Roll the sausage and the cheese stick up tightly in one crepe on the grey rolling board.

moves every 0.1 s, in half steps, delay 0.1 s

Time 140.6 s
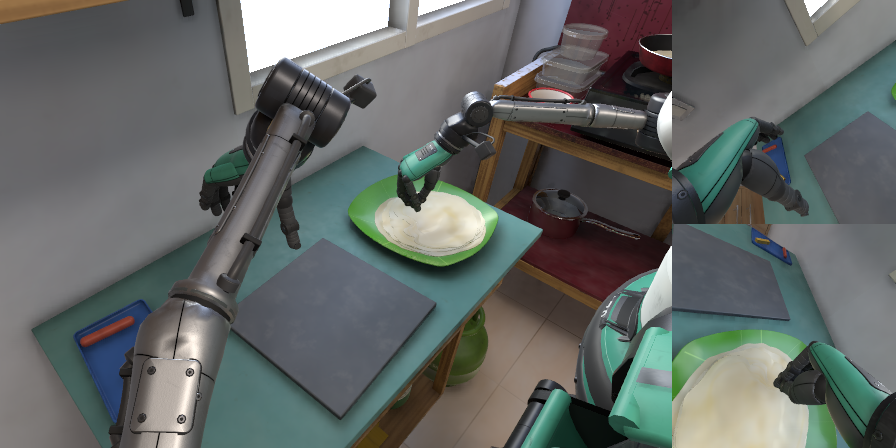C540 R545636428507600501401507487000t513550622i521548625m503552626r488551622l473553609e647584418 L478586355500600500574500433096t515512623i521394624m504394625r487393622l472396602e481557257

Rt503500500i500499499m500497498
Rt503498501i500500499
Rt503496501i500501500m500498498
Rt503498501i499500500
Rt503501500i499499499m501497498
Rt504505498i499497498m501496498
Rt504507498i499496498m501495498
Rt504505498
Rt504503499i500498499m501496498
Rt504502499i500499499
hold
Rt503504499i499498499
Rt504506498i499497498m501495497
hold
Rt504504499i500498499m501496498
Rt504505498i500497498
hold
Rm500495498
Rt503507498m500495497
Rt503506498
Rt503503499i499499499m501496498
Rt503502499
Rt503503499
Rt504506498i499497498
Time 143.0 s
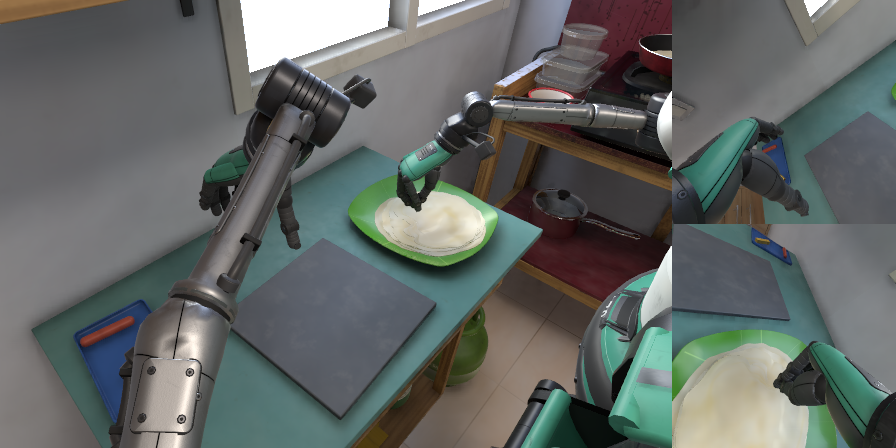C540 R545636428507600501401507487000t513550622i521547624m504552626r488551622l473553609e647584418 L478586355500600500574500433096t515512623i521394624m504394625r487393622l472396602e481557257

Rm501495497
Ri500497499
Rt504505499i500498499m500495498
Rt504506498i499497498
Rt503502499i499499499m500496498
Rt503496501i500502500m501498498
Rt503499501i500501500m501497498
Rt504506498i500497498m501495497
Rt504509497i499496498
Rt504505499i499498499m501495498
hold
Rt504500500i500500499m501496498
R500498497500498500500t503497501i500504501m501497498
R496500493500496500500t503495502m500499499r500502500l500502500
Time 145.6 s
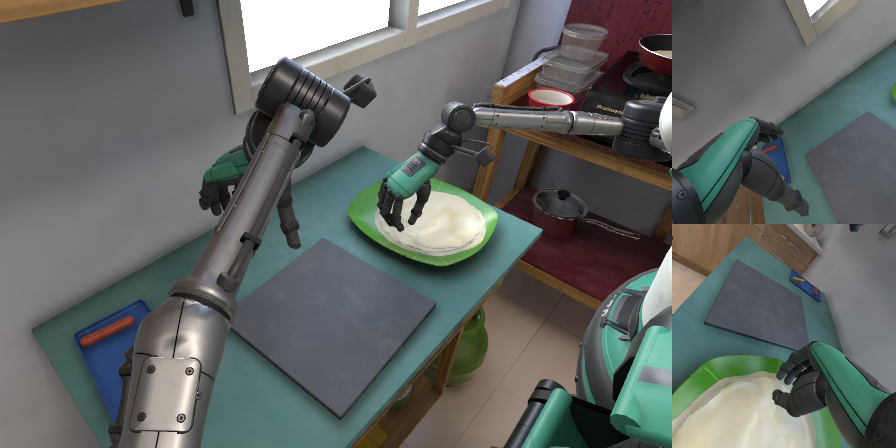C540 R537636414502600500412502452017t515531624i521563625m504563625r487564622l472566609e639587419 L478586355500600500574500433096t515512623i521394624m504394625r487393622l472396602e481557257

R491500484498478504500t500498500i500501500m500502500r500501500l500502500
R494500487499478501500t500493500i500507500m500507500r500506500l500507500
R495502488499478501500t500498500i500502500m500502500r500501500l500501500
R496504493498480504500t500494500i500506500m500506500r500506500l500506500
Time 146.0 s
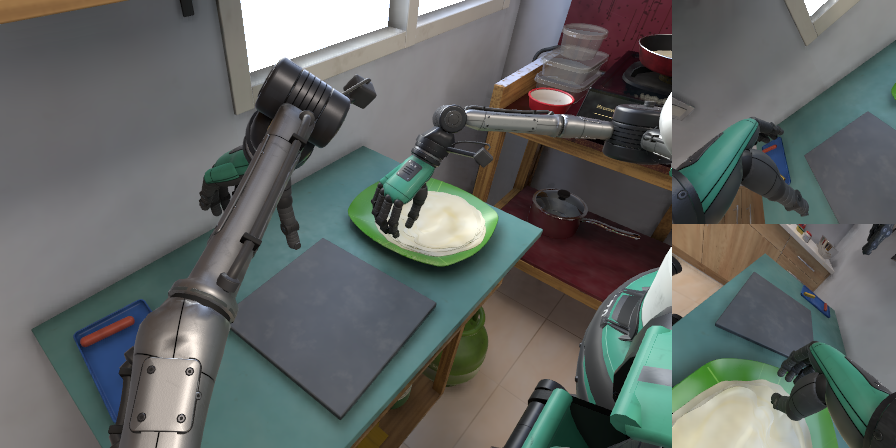C540 R535636411499600499420499440025t515527624i521567626m504567625r487568622l472570609e635589419 L478586355500600500574500433096t515512623i521394624m504394625r487393622l472396602e481557257

R498504494498480504500t500498500i500501500m500501500r500502500l500502500
R499508499500484500500t500493500i500506500m500506500r500507500l500507500
R499514499503488497500t500489500i500511500m500510500r500511500l501507500
R499520499506494495500t500485500i500515500m500515500r500515500l500514499
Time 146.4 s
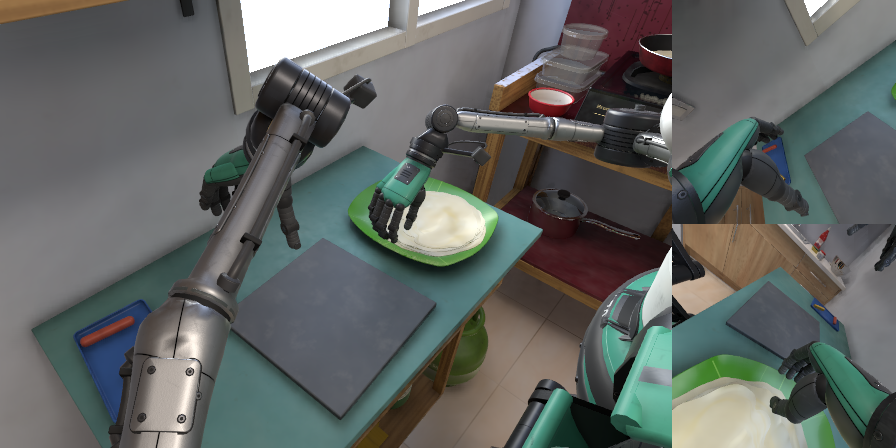C540 R534637409497600498430497428036t515522624i521572626m504572625r487573622l472575609e631591419 L478586355500600500574500433096t515512623i521394624m504394625r487393622l472396602e481557257

R499524499506498495500t500484500i500516500m500516500r500515500l500515498
R499522499506500495500
R500518500506502495500
R500514500
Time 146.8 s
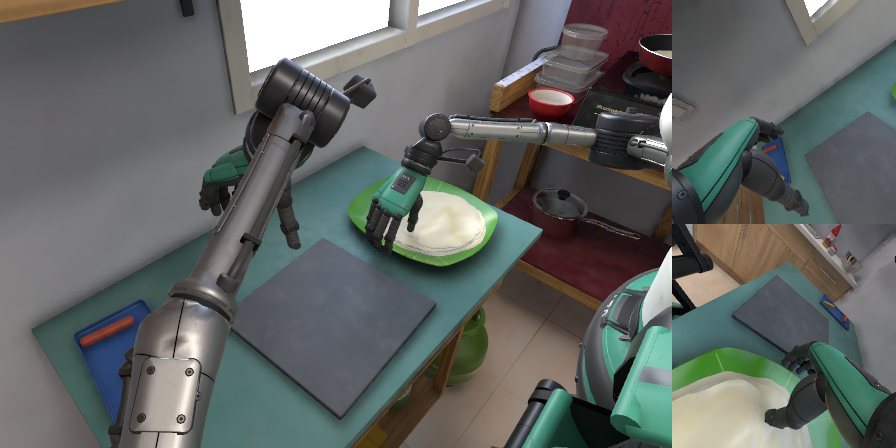C540 R534642409501600502433502426071t514504625i521591626m503590626r487591622l472593608e629592418 L478586355500600500574500433096t515512623i521394624m504394625r487393622l472396602e481557257

R500512497503500497500
R501508499
hold
R500502500t501500500
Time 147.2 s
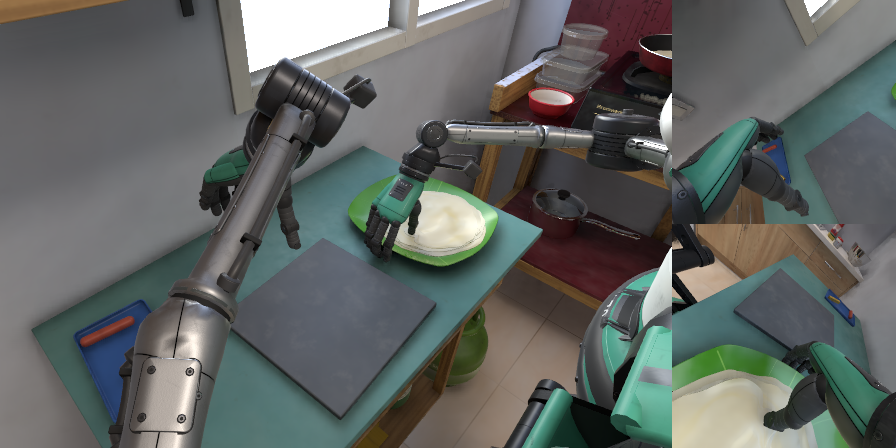C540 R534645409504600505433506426078t514500624i521593626m503593626r487593622l472594607e628593418 L478586355500600500574500433096t515512623i521394624m504394625r487393622l472396602e481557257

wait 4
Rt500503500i500499500m501498500r500499499l500499501
R499502499i500499500m501499500r500496499l500496502
R497500497t500511501i500496501m500498500r500495500
R496500496500500500500t500504500i500497500m500496500r500498500
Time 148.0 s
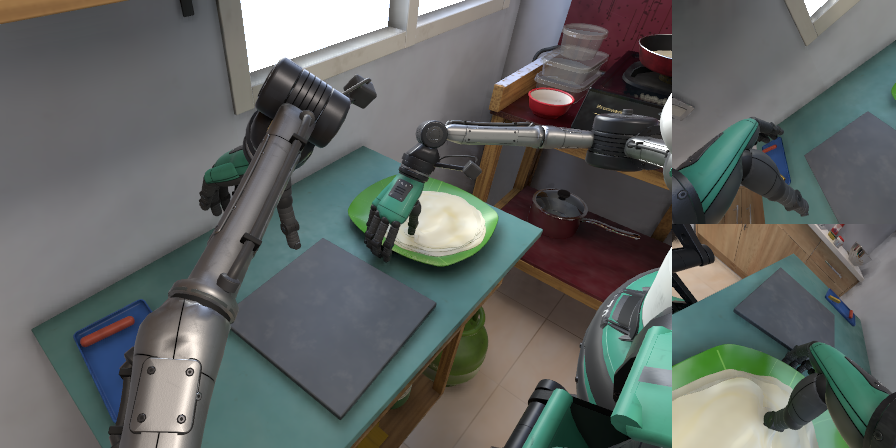C540 R534645409504600505433506426076t515501624i521592626m504592626r487591621l472592608e628593418 L478586355500600500574500433096t515512623i521394624m504394625r487393622l472396602e481557257

R496500496501500499500t500505500m500495500r500497500l500498500
R496500493i500499499m500496500
R496500493501500499500t501505500i500497500m500495500r500496500l500497500
R496500496503500497500t501505500i500496500
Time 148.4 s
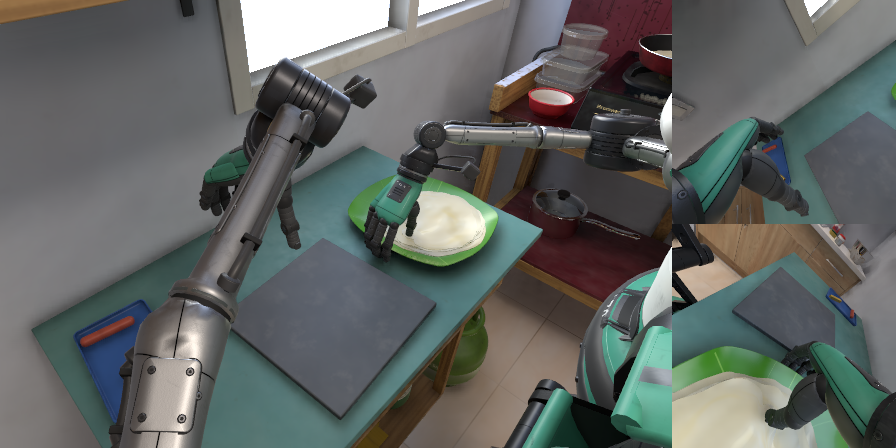C540 R533645408505600506433508426068t514505624i521589626m504587626r487587621l472589609e627593418 L478586355500600500574500433096t515512623i521394624m504394625r487393622l472396602e481557257

R496498496503500497500t500505500i500496500m500496500r500496500l500496500
R496498496503500497500t500505500i500496500
R496498496503500497500t500505500i500496500m500496500r500496500l500496500
R496498496504500496500t500505500i500496500
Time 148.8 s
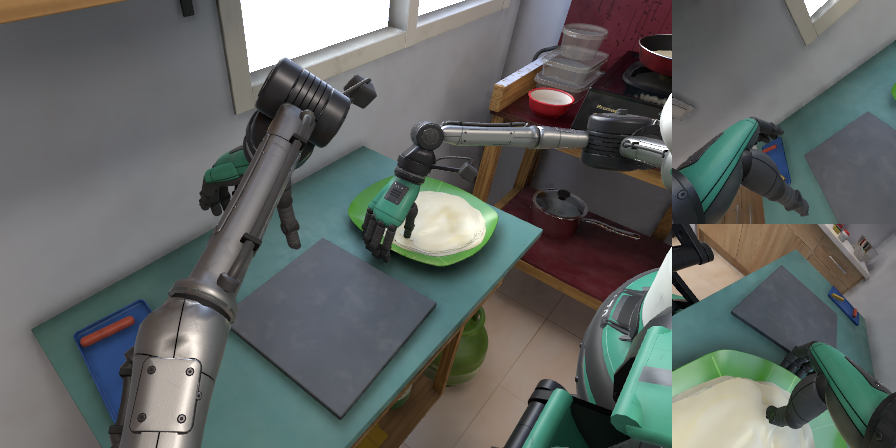C540 R532645407507599508433510426060t515509624i521585626m504583626r487583621l472585609e625593418 L478586355500600500574500433096t515512623i521394624m504394625r487393622l472396602e481557257

R496498496504500496500t500505500i500498500r500495500l500495500
Rt501512499i500494499m500496499r500495500l500495500
R499500499t500501500i500499500m500499500r500499500l500499500
Ri500499500m500501500r500502500l500503500
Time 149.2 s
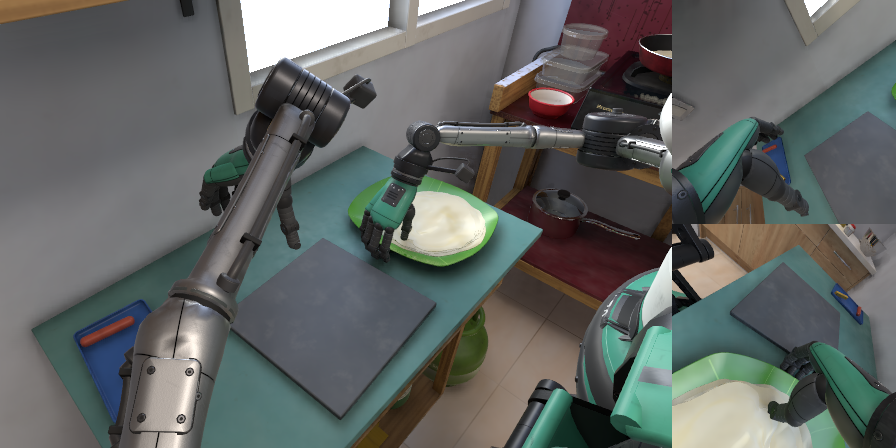C540 R532645406510599510433514427047t515517624i521579625m504578625r487577621l472579609e624592418 L478586355500600500574500433096t515512623i521394624m504394625r487393622l472396602e481557257

Rt500496500i500501500r500503500
Rt500497500
hold
Rt500500501
R501498499503500497500i500501500
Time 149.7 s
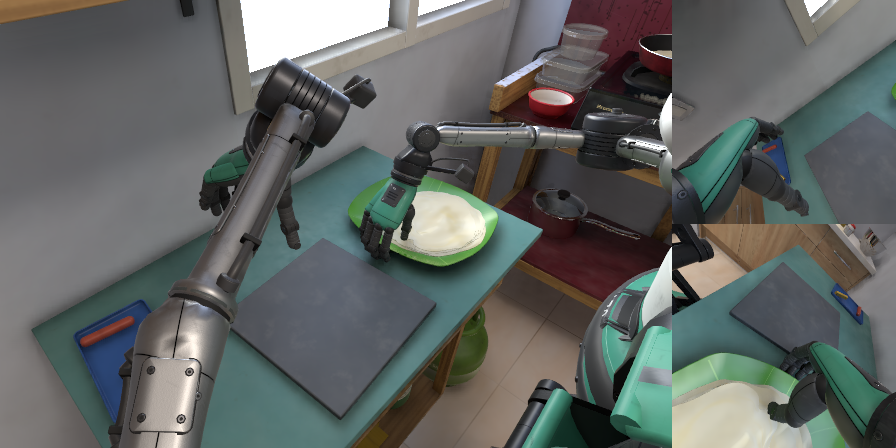C540 R532645406510599510433514427050t515514624i521579625m504579625r487579621l472581609e623592418 L478586355500600500574500433096t515512623i521394624m504394625r487393622l472396602e481557257

R500496497507500493500t500501500
R499496499509500492500t500497500i500503500m500503500r500503500l500503500
R500496500507500493500
R503496503t500496500i500504500m500504500r500505500l500504500
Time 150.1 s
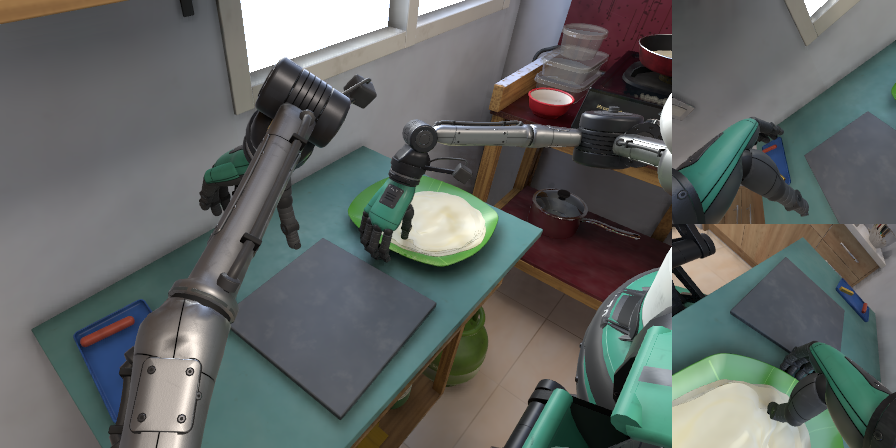C540 R532645406514598515434521428053t515513625i521581625m504581625r487581621l472583609e622592418 L478586355500600500574500433096t515512623i521394624m504394625r487393622l472396602e481557257

R505496506500500503500t500496500i500505500m500504500r500505500l501503501
R507500507494500505500t500496500m500504500r500504500l500504500
R505504506490500509500t500497500i500503500m500503500r500503500l501502500e521500503
R504504504487500512500r500501500l500501500
